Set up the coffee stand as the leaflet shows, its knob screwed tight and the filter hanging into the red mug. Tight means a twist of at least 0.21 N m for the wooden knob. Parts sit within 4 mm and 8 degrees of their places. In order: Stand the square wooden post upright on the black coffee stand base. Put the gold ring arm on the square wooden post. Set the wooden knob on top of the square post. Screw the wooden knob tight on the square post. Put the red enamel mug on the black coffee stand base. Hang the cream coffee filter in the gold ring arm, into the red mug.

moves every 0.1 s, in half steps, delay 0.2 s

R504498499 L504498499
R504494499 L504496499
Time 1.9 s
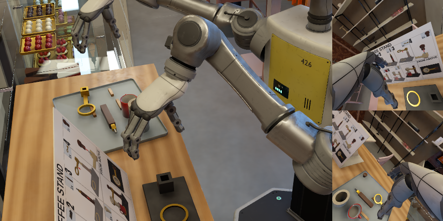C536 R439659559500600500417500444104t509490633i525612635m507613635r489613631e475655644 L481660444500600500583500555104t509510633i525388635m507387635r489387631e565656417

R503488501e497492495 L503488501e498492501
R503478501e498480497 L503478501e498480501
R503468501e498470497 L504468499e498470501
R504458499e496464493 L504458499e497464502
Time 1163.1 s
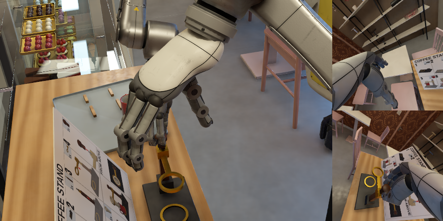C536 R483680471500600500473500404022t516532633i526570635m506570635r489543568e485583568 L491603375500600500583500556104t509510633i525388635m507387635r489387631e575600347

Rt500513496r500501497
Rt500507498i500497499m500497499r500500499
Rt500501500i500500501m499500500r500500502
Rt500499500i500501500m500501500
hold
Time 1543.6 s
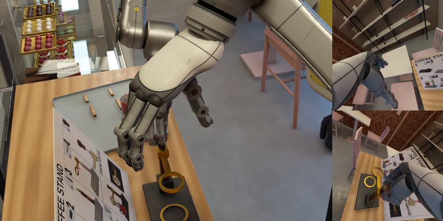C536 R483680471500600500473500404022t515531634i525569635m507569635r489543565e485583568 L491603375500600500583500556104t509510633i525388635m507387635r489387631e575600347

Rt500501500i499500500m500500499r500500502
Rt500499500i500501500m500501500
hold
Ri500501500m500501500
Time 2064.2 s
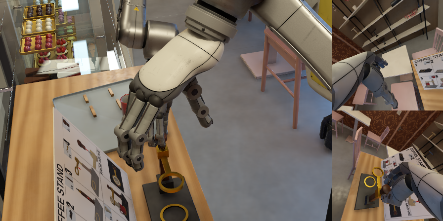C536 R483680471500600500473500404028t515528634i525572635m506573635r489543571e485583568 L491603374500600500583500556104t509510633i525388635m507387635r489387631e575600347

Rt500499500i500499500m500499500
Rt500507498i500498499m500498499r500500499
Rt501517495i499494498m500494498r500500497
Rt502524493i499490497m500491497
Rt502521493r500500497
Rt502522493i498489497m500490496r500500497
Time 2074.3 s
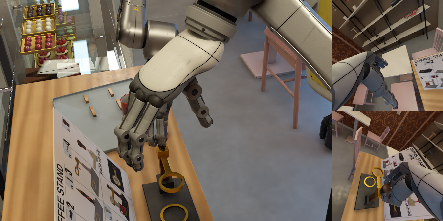C536 R483680471500600500473500404029t515528633i526573635m506573634r489543565e485583568 L491603374500600500583500556104t509510633i525388635m507387635r489387631e575600347

Rt500499500m500501500r500500504
Rt500499501i500502501m500502501r500500505
Ri500502501
Rt500499501r500500503
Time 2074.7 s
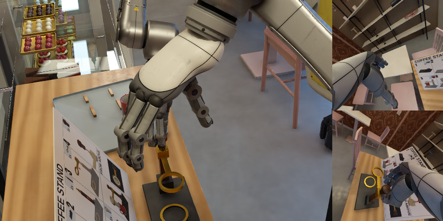C536 R483680471500600500473500404033t515526633i526575635m506575635r489543568e485583568 L491603374500600500583500556104t509510633i525388635m507387635r489387631e575600347

Rt500502500i500497500m501497500
Rt501505500i500494500m501495500
Rm500495500
Rt501505500i500495500m500495500
Rt500501500i499499500m500499500
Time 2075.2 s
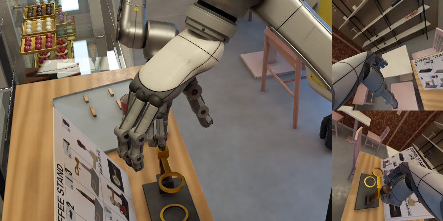C536 R483680471500600500473500404031t515527634i526573636m507574635r489543571e485583568 L491603374500600500583500556104t509510633i525388635m507387635r489387631e575600347

Rt501510497i499495498m500496498r500501498
Rt502518494i498492497m499492496r500500497
Rt502520494i499491497m499491496r500500497
Rt501520493i499491497m500491496r500500497
Rt501517495i499492498m500492497r500500497
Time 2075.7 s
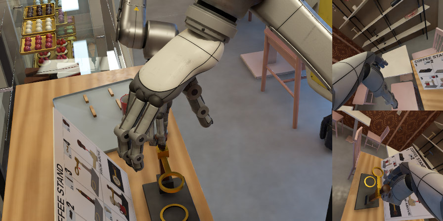C536 R483680471500600500473500404022t515531634i525569635m506570635r489543569e485583568 L491603375500600500583500556104t509510633i525388635m507387635r489387631e575600347

Rt500514496i499493498m500494498r500500497
Rt500514496r500500497
Rt500513496r500501497
Rt500507498i499497499m500497499r500500499
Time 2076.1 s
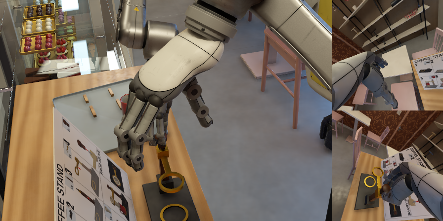C536 R483680471500600500473500404022t515531634i526569635m507570635r489543565e485583568 L491603375500600500583500556104t509510633i525388635m507387635r489387631e575600347

Rt500501500i499500500m500499500r500500502
Rt500499500i500501500m500501500
hold
Ri500501500m500501500
Rt500499500i500502500m500502500
Rt499497500i500504500m500505500
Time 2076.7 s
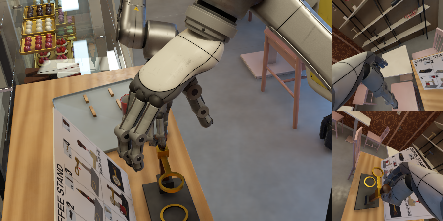C536 R483680471500600500473500404027t515529634i526571635m507572635r489544566e485583568 L491603374500600500583500556104t509510633i525388635m507387635r489387631e575600347

Rt499496500m500504500
Rt500497500i500503500
Ri500502500m500501500r500500503
Ri500502500r500500504
Rr500500504
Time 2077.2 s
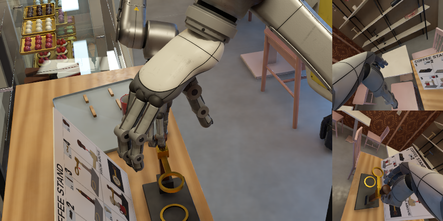C536 R483680471500600500473500404034t514525634i526575635m507576635r489544566e485583568 L491603374500600500583500556104t509510633i525388635m507387635r489387631e575600347

Rm500501500r500500503
hold
Rt500503500i500497500m500497500
Rt501504500i500496500m500496500
Rm500496500
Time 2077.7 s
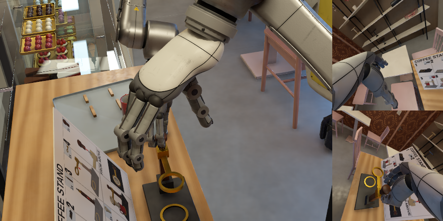C536 R483680471500600500473500404034t515526634i526576635m507576635r489544571e485583568 L491603374500600500583500556104t509510633i525388635m507387635r489387631e575600347

Rt500503500i500496500m500496500
Rt500503500i500496500m500496500
Rt500500501
Rt500506499m500498499r500500499
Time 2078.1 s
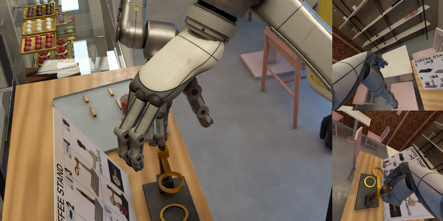C536 R483680471500600500473500404026t515529634i526571635m507571635r489544571e485583568 L491603375500600500583500556104t509510633i525388635m507387635r489387631e575600347

Rt501513497i499496499m500495498r500500497
Rt501517495i499495498m500494497
Rt501515495r500500497
Rt501516496i499492498m500491498r500500497
Rt501516495m500491497r500500497
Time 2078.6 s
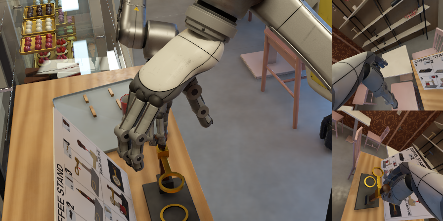C536 R483680471500600500473500404022t515532634i526570635m507570635r489544568e485583568 L491603375500600500583500556104t509510633i525388635m507387635r489387631e575600347

Rt501516495r500500497
Rt501516495r500501497
Rt501515496i499493498m499493498r500501497
Rt500508498i499497499m500496499r500500499
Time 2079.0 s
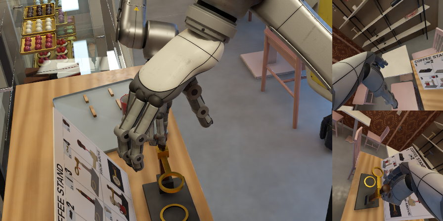C536 R483680471500600500473500404022t515531634i526569635m507569635r489544564e485583568 L491603374500600500583500556104t509510633i525388635m507387635r489387631e575600347

Rt500501500i499500500m501500500r500499502
Rt500499500i500501500m500501500
Rm500501500
Rt500500499i500501500m500501500
Rt500499500i500501500m500501500
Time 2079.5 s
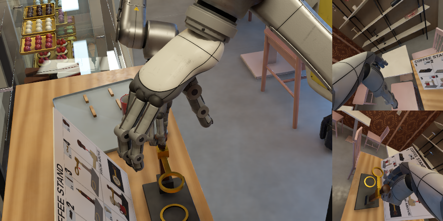C536 R483680471500600500473500404026t515529634i526570635m507571635r489543565e485583568 L491603374500600500583500556104t509510633i525388635m507387635r489387631e575600347

Rt499496500i500505500m500505500
Rt499495500i500505500m500505500r500500503
Rt499497500i500505500r500500505
Rr500500505
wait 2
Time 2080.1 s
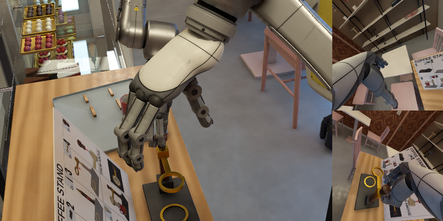C536 R483680471500600500473500404036t514524634i526576635m507576635r489543569e485583568 L491603374500600500583500556104t509510633i525388635m507387635r489387631e575600347

Rr500500501
hold
Rt500503500i500497500m500496500
Rt501504500i500496500m500495500
Rt501504500i500496500m500495500
Rt501503500i500496500m500495500
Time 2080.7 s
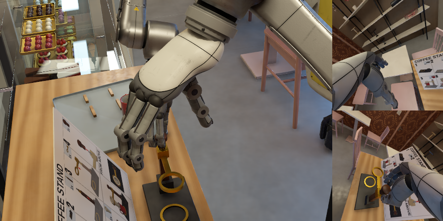C536 R483680471500600500473500404031t515527634i526574635m507573635r489543571e485583568 L491603374500600500583500556104t509510633i525388635m507387635r489387631e575600347

Rt500503500i500496500
Rt500500501m500499500
Rt500505499m500497499r500500499
Rt501511497i499497499m499495498r500500497
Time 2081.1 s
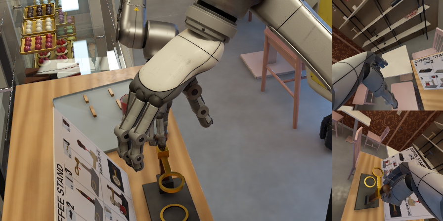C536 R483680471500600500473500404025t515529634i526570635m507570636r489543571e485583568 L491603374500600500583500556104t509510633i525388635m507387635r489387631e575600347

Rt501513496i499496498m499494497
Rt501513496i499495498m499493497r500500497
Rt500512497r500500497
Rt500506499i500498500m500497499r500500499
Rt500499500i500500501m500500501r500500502
Ri500501500m500501500r500500502
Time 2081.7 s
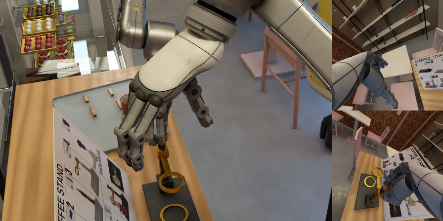C536 R483680471500600500473500404023t515531634i526569635m506569635r489543567e485583568 L491603375500600500583500556104t509510633i525388635m507387635r489387631e575600347

Rt500499500m500501500
Ri500502500m500501500
Rt500499500i500502500m500502500
Rt499496500i500504500m500504500
hold
Rt500498500i500503500m500504500r500500501
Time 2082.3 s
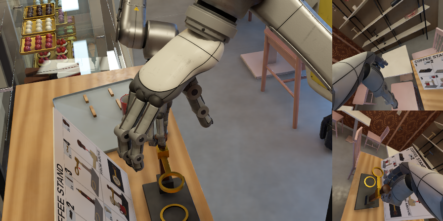C536 R483680471500600500473500404028t515528634i526572635m506572635r489543568e485583568 L491603374500600500583500556104t509510633i525388635m507387635r489387631e575600347

Rr500500502
Ri500502500
Rr500500502
Rt500499500
Rm501500500
Rt500503501i500498501m501496500
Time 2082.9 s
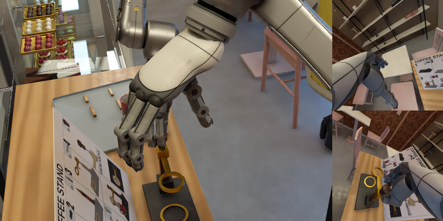C536 R483680471500600500473500404036t514525634i526577635m506576635r489543571e485583568 L491603374500600500583500556104t509510633i525388635m507387635r489387631e575600347

Ri500497501m500495500
Rt501504500i500496500m500495500
Rt501506500i500494500m500495500
Rt501507498i500496499m500497499
Rt501515496i499493498m500494497r500500497
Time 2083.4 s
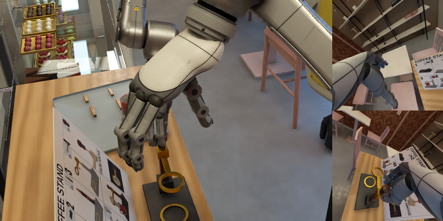C536 R483680471500600500473500404027t515529634i526572636m507571636r489543571e485583568 L491603375500600500583500556104t509510633i525388635m507387635r489387631e575600347

Rt502520494i499492497m499492496
Rt501517495i499493498r500500497
Rt501515496r500500497
Rt501515496m500493498r500500497
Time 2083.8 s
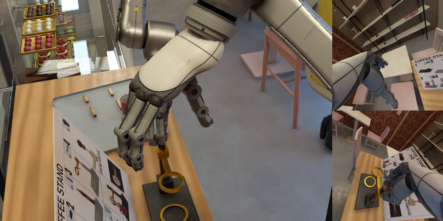C536 R483680471500600500473500404022t515532634i526569635m506570635r489543568e485583568 L491603375500600500583500556104t509510633i525388635m507387635r489387631e575600347

Rt501514496r500500497
Rt501514496i499494499r500501497
Rt500514496i499495499m500494498r500501497
Rt500507498i499497499m500497499r500500499
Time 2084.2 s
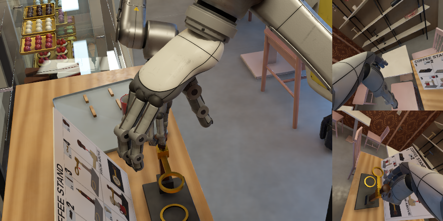C536 R483680471500600500473500404022t515531634i526569635m506570635r489544565e485583568 L491603375500600500583500556104t509510633i525388635m507387635r489387631e575600347

Rt500501500i500500499m500499500r500499502
Rt500499500i500501500m500501500
hold
Rt500500499i500501500m500501500
Rt500499500i500501500m500502500
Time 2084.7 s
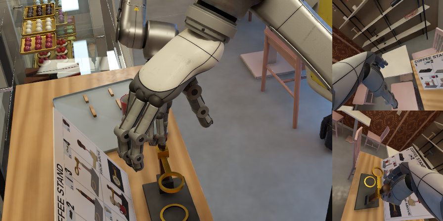C536 R483680471500600500473500404025t515529634i526571635m506571635r489543565e485583568 L491603374500600500583500556104t509510633i525388635m507387635r489387631e575600347

Rt499496500i500505500m500505500
Ri500503500
Ri500503500r500500501
Rr500500503
Ri500502500m500501500r500500504
Rr500500504
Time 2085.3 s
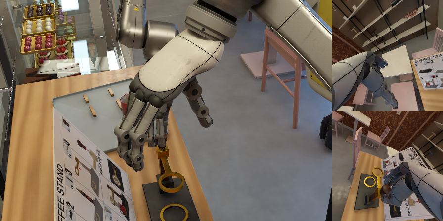C536 R483680471500600500473500404034t514525634i526575635m506576635r489543566e485583568 L491603374500600500583500556104t509510633i525388635m507387635r489387631e575600347

Rr500500503
hold
Rt501504500i500498500m500497500
Rt501505500i500497500m500495500
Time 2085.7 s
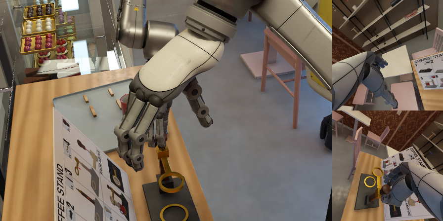C536 R483680471500600500473500404035t514525634i526576635m506577635r489543571e485583568 L491603374500600500583500556104t509510633i525388635m507387635r489387631e575600347

Ri500497500
Rt501504500i500497500m500495500
Rt500499500i500497500
Ri500497500
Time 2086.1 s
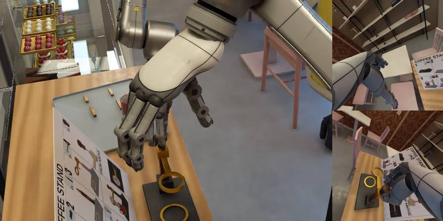C536 R483680471500600500473500404028t515529634i526573635m506572635r489543571e485583568 L491603375500600500583500556104t509510633i525388635m507387635r489387631e575600347

Rt500501500i500499501m500499500
Rt501508499i499499500m500497499r500500499
Rt501513497i499497499m500495498r500500497
Rt501511498
Rt501511497i500496499m500493498r500500497
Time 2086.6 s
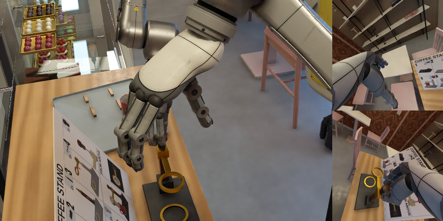C536 R483680471500600500473500404024t515530634i525570635m506570635r489543570e485583568 L491603374500600500583500556104t509510633i525388635m507387635r489387631e575600347

Rt501513497i500495499m500492497r500500497
Rt501514496i499494499m500491497r500500497
Rt501514496i499495499m500492497r500500497
Rt501513496r500501497
Rt500507499i500498500m500496499r500500499
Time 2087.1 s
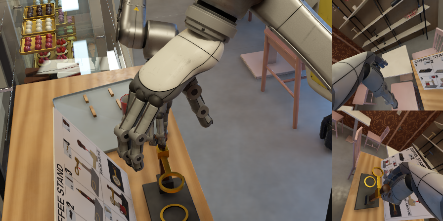C536 R483680471500600500473500404022t515531634i525570635m507569635r489543565e485583568 L491603374500600500583500556104t509510633i525388635m507387635r489387631e575600347

Rt500500501i501500500m499500500r500500502
Rt500499500i500501500m500501500
hold
Rt500500499i500501500m500501500
Rt500499500i500502500m500501500
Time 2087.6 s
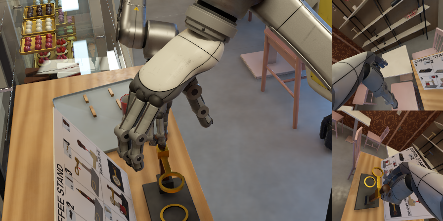C536 R483680471500600500473500404025t515529635i526570635m506570636r489544566e485583568 L491603374500600500583500556104t509510633i525388635m507387635r489387631e575600347

Rt499496500i500505500m500506500
Rt499495500r500500503
Rt499497500r500500504
Ri500502500r500500504
hold
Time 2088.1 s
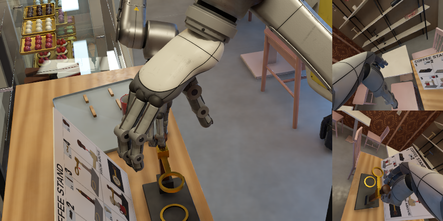C536 R483680471500600500473500404035t514525634i526575635m507576636r489543568e485583568 L491603374500600500583500556104t509510633i525388635m507387635r489387631e575600347

hold
Rr500500501
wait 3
Rt501504500i500497500m500496500
Rt501506500i500495500m500494500
hold
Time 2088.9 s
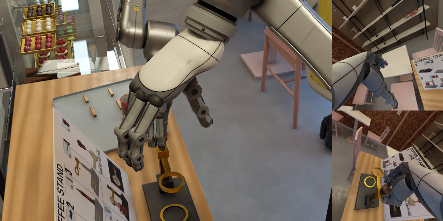C536 R483680471500600500473500404036t514525634i526577635m507577636r489543571e485583568 L491603374500600500583500556104t509510633i525388635m507387635r489387631e575600347

Rt501505500i500495500m500495500
Rt500503499i500499500m500499499
Rt501511497i499496499m500495498r500500498
Rt502518494i499493497m500492496r500500497
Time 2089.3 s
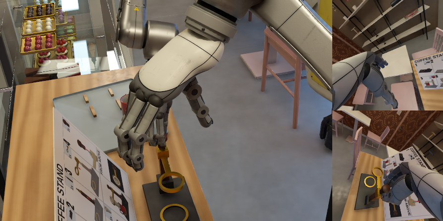C536 R483680471500600500473500404025t515530635i526571635m507571636r489543571e485583568 L491603375500600500583500556104t509510633i525388635m507387635r489387631e575600347

Rt501518495r500500497
Rt501519495i499492498m500490497r500500497
Rt501519494i499491498m499490497r500500497
Rt501520494r500500497
